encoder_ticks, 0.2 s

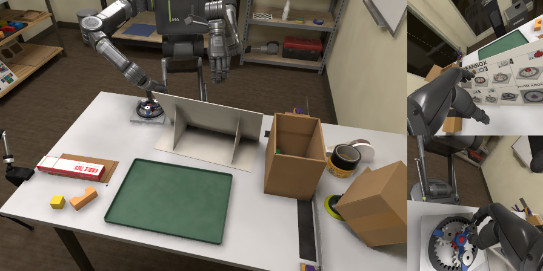R joints 85 38 -100 79 125 -74 -97, 451 -156 67, 0 1 -100, -61 79 1, 29, tips 14 25 124, 23 69 125, 6 68 125, -10 40 66, -21 39 59. L joints 70 -1 -22 79 10 -107 23, 622 82 305, 0 0 -100, -100 0 0, 96, tips 15 12 123, 21 -106 124, 4 -106 125, -13 -107 122, -28 -104 102. Torso joints 259. Base. Camera 1589 -77 871, -73 10 -67, 11 99 2
3017,2480,906,2946,3468,1208,943,29,14,25,124,23,69,125,6,68,125,-10,40,66,-21,39,59,2848,2037,1797,2950,2165,833,2309,96,15,12,123,21,-106,124,4,-106,125,-13,-107,122,-28,-104,102,259,0,0,2048

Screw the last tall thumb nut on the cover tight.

3030,2371,888,2847,3432,1014,677,29,15,25,124,23,68,125,6,68,125,-10,40,65,-21,39,59,2850,2037,1797,2951,2165,831,2310,96,15,12,123,21,-106,124,4,-106,125,-13,-107,122,-28,-104,102,258,0,0,2048
